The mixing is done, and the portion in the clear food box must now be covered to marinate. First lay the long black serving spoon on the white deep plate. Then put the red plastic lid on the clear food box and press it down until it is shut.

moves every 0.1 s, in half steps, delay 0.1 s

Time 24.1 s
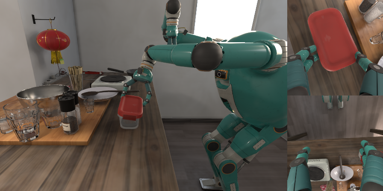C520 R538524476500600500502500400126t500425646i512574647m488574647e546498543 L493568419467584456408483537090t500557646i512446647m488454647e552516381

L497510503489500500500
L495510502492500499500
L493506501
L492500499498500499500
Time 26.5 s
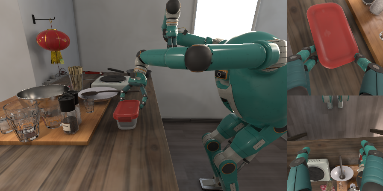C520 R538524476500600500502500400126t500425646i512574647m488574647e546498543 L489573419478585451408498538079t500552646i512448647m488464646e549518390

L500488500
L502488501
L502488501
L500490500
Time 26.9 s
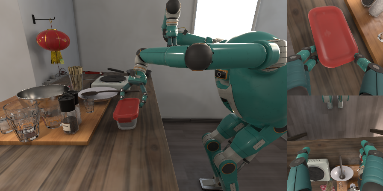C520 R538524476500600500502500400126t500425646i512574647m488574647e546498543 L489571419478585451407498538078t500552645i512448647m488464646e549517390

hold
hold
hold
hold
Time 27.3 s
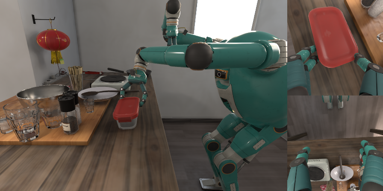C520 R538524476500600500502500400126t500425646i512574647m488574647e546498543 L489571419479585451407498538078t500552645i512448647m488464646e549517389

hold
hold
hold
hold
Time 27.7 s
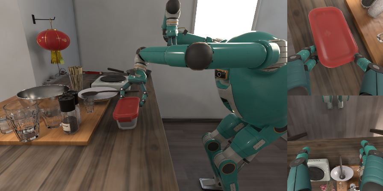C520 R538524476500600500502500400126t500425646i512574647m488574647e546498543 L489571419479585451407498538078t500552645i512448647m488464646e549517389

hold
hold
hold
hold
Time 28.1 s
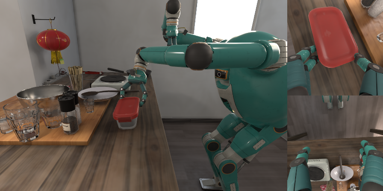C520 R538524476500600500502500400126t500425646i512574647m488574647e546498543 L489571419479585451407498538078t500552645i512448647m488464646e549517389

hold
hold
hold
hold
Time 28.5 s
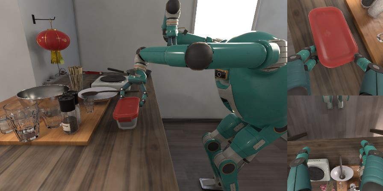C520 R538524476500600500502500400126t500425646i512574647m488574647e546498543 L489571419479585451407498538078t500552645i512448647m488464646e549517389

hold
hold
hold
hold
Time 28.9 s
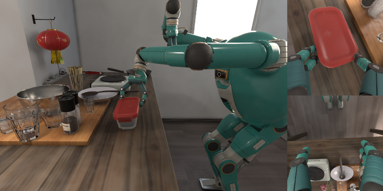C520 R538524476500600500502500400126t500425646i512574647m488574647e546498543 L489571419479585451407498538078t500552645i512448647m488464646e549517389

hold
hold
hold
hold
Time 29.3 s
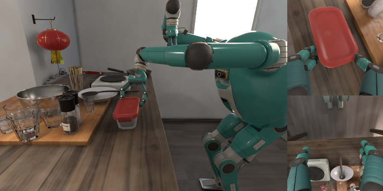C520 R538524476500600500502500400126t500425646i512574647m488574647e546498543 L489571419479585451407498538078t500552645i512448647m488464646e549517389

L501502503497500503500
L502506505493500506500
L506510507493500508500
L506512507493500508500
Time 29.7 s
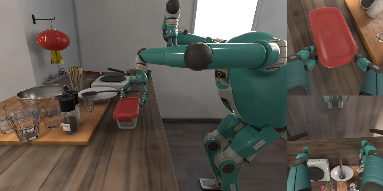C520 R538524476500600500502500400126t500425646i512574647m488574647e546498543 L490571420476583449407497538078t500552645i512448647m488464646e549517390

L507512505493500508500
L507510505493500508500
L505506504493498506500
L503504503496498505500
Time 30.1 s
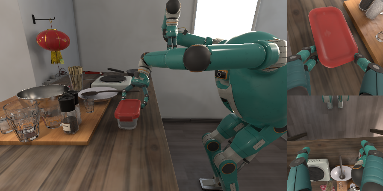C520 R538524476500600500502500400126t500425646i512574647m488574647e546498543 L491574421471578444408493538078t500552645i512449647m488464646e548519392

hold
L500502500
hold
hold
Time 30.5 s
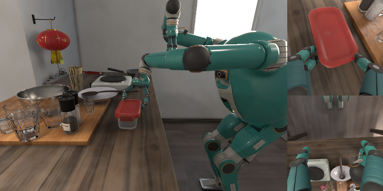C520 R538524476500600500502500400126t500425646i512574647m488574647e546498543 L491574421471577444408492537078t500552645i512448647m488464646e548519392

hold
hold
hold
hold
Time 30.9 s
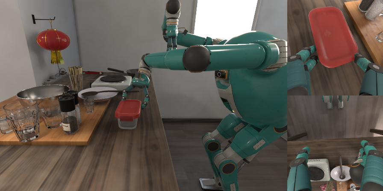C520 R538524476500600500502500400126t500425646i512574647m488574647e546498543 L491574421471577444408492537078t500552645i512448647m488464646e548519392

Lt500484500i500514500m500509499
Lt500501500i500500501m500501500
Lt500502500i500499500m500499500
Lt500502500i500498500m500498500
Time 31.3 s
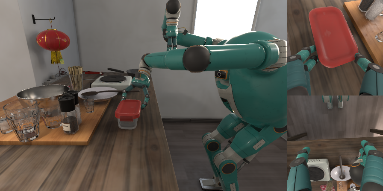C520 R538524476500600500502500400126t500425646i512574647m488574647e546498543 L491574421471577444408492537081t500553645i512447647m488463647e548519392

Lt500503500i500497500m500496500
Lt500506500i500492500m500487500
Lt500513500i500485500m500475500
Lt500516500i500484500m500474500
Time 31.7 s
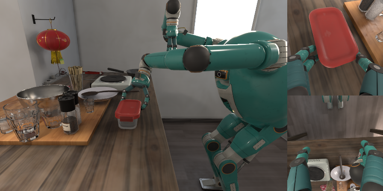C520 R538524476500600500502500400126t500425646i512574647m488574647e546498543 L491574421471577444408492537099t500561646i512439647m488451647e548519392

Li500488499m500482500
Lt500504500m500488499
Lt500501500i500501500
Li500501500
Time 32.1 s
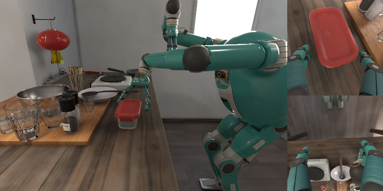C520 R538524476500600500502500400126t500425646i512574647m488574647e546498543 L491574421471577444408492537125t500572646i512428647m488430647e548519392

hold
hold
hold
hold
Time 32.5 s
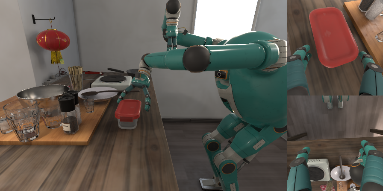C520 R538524476500600500502500400126t500425646i512574647m488574647e546498543 L491574421471577444408492537126t500572645i512428647m488429646e548519392

hold
hold
hold
hold
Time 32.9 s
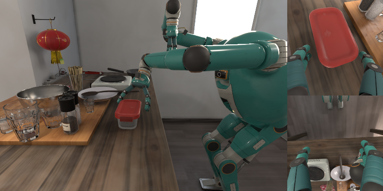C520 R538524476500600500502500400126t500425646i512574647m488574647e546498543 L491574421471577444408492537126t500572645i512428647m488429646e548519392

hold
hold
hold
hold
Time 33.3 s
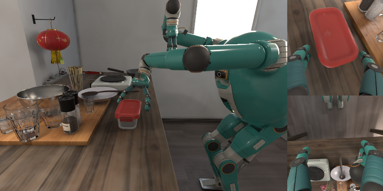C520 R538524476500600500502500400126t500425646i512574647m488574647e546498543 L491574421471577444408492537126t500572645i512428647m488429646e548519392

L500498500
L496486498505498498500
L491472494512494496500
L488468487525488493500
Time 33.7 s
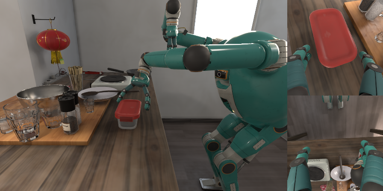C520 R538524476500600500502500400126t500425646i512574647m488574647e546498543 L490571421473580446407492535126t500572645i512428647m488429646e548518391

L489470478535482488500
L490474472541480484500
L491480468543480485500
L494486463542480487500
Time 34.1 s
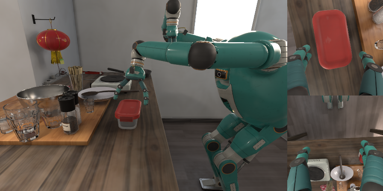C520 R538524476500600500502500400126t500425646i512574647m488574647e546498543 L488566417486593465403493522126t500572645i512428647m488429646e550516386

L493492458542480487500
L493504458540482486500
L494516463535484488500
L495526474520490493500
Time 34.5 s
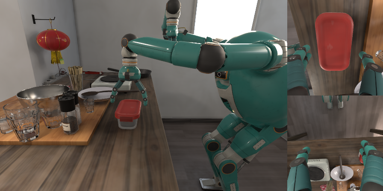C520 R538524476500600500502500400126t500425646i512574647m488574647e546498543 L487567408500600497400500505126t500572645i512428647m488429646e554518377

L498532488
L499522497
hold
L500500500
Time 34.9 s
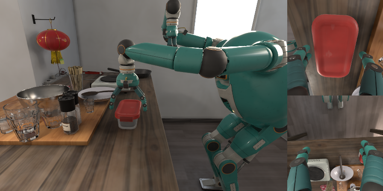C520 R538524476500600500502500400126t500425646i512574647m488574647e546498543 L487571406501600500400501503126t500572645i512428647m488429646e554520376

hold
Lt500495500i500504500m500505500
Li500505500
Lt500495500i500505500m500505500
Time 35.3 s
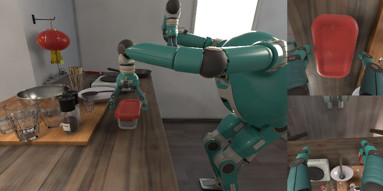C520 R538524476500600500502500400126t500425646i512574647m488574647e546498543 L487571406501600499400501503119t500568646i512432647m488433647e554520376

Lt500497500i500504500m500505500
Lt500497500i500504500m500505500
Li500504500m500505500
Lt500497500i500504500m500505500
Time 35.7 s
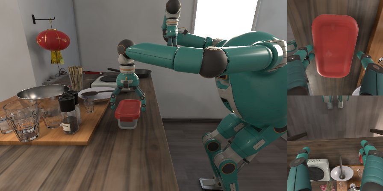C520 R538524476500600500502500400126t500425646i512574647m488574647e546498543 L487571406501600499400501503110t500565646i512437647m488438647e554520376

Lt500497500i500504500m500505500
Lt500497500i500504500m500505500
Lt500497500i500504500m500505500
Lt500497500i500504500m500505500
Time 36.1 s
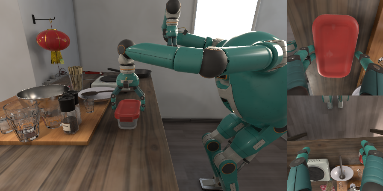C520 R538524476500600500502500400126t500425646i512574647m488574647e546498543 L487571406501600499400501503101t500561646i512442647m488444646e554520376

Lt500497500i500504500m500501500
Lt500496500i500504500m500499500
Lt500496500i500504500
Lt500500499i500500499m500501500
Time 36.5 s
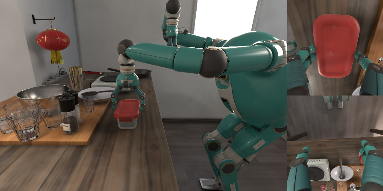C520 R538524476500600500502500400126t500425646i512574647m488574647e546498543 L487571406501600499400501503096t500558646i512445647m488444646e554520376

Lt500491501i500508501m500510501
Lt500479501i500517501m500518501
Lt500470499i500524500m500524500
hold
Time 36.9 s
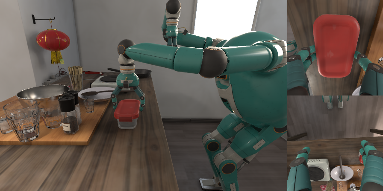C520 R538524476500600500502500400126t500425646i512574647m488574647e546498543 L487571406501600499400501503092t500556646i512446647m488447647e554520376

Lt500469498i500525499m500525499
L500504500
L500510500
L499512502
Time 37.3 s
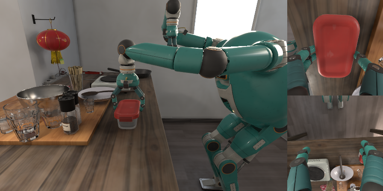C520 R538524476500600500502500400126t500425646i512574647m488574647e546498543 L487571406501600499400501503091t500555646i512447647m488447647e555520376

L500516500
L500520500
L500524500
L500526500
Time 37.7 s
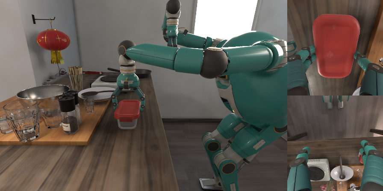C520 R539524476500600500502500400126t500425646i512574647m488574647e546498543 L487572406500600500400500503091t500555646i512446647m488447647e555520376

hold
L498526499
hold
L500520500
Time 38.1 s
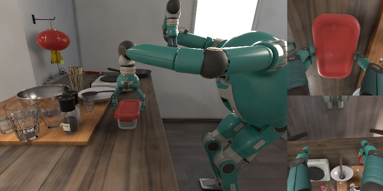C520 R539524476500600500502500400126t500425646i512574647m488574647e546498543 L487572407500600500400500503091t500554646i512446646m488446646e555520376

L500516500
L500514500
L500508500
L500502500
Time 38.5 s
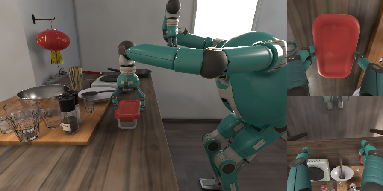C520 R538524476500600500502500400126t500425646i512574647m488574647e546498543 L487572407501600499400501503091t500555646i512446647m488446647e555520376

L500498500
L500494500
L502494501
hold
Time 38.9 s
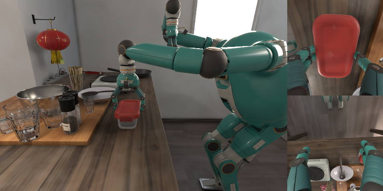C520 R538524476500600500502500400126t500425646i512574647m488574647e546498543 L487571407501600499400501503091t500555646i512446647m488447647e555520376

hold
hold
hold
L500494500
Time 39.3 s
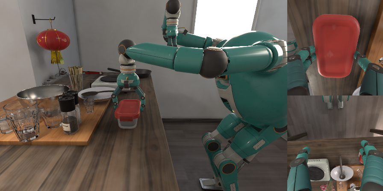C520 R538524476500600500502500400126t500425646i512574647m488574647e546498543 L487571407501600499400501503091t500555646i512446647m488447647e555520376

L501488503
hold
L500494500
L500496500
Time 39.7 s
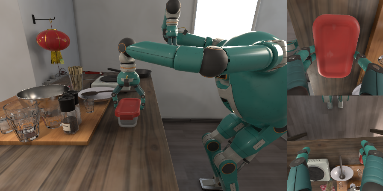C520 R538524476500600500502500400126t500425646i512574647m488574647e546498543 L487570407501600499400501503091t500555646i512446647m488447647e555519376

L500496500
hold
hold
hold
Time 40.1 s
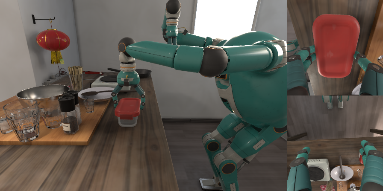C520 R538524476500600500502500400126t500425646i512574647m488574647e546498543 L487569407501600499400501503091t500555646i512446647m488447647e555519376

hold
L500504500
L500510500
L500512500
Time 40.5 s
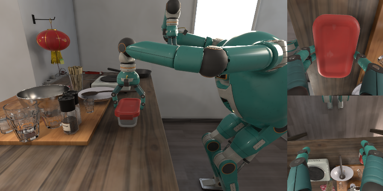C520 R538524476500600500502500400126t500425646i512574647m488574647e546498543 L487570407501600499400501503091t500555646i512446647m488447647e555519376

L498508499
hold
L500500500
hold
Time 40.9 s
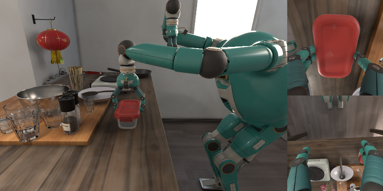C520 R538524476500600500502500400126t500425646i512574647m488574647e546498543 L487572407501600499400501503091t500555646i512446647m488447647e555520376

hold
L500500500t500477499i500518500m500519500
Lt500492500i500506500m500506500
Lt500501500i500499500m500499500
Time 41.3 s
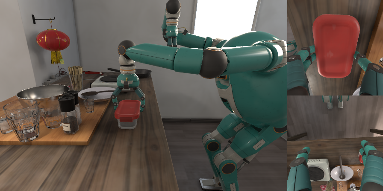C520 R538524476500600500502500400126t500425646i512574647m488574647e546498543 L487572407501600499400501503091t500555646i512446647m488446647e555520376

Lt500502500i500498500m500498500
Lt500503500i500497500m500497500
Lt500504500i500496500m500496500
Lt500511500i500489500m500488500
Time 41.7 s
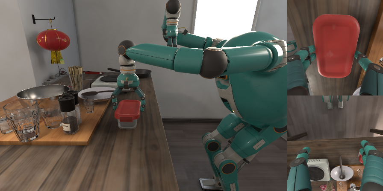C520 R538524476500600500502500400126t500425646i512574647m488574647e546498543 L487572407501600499400501503099t500559646i512442647m488443647e555520376

Lm500490500
hold
hold
hold
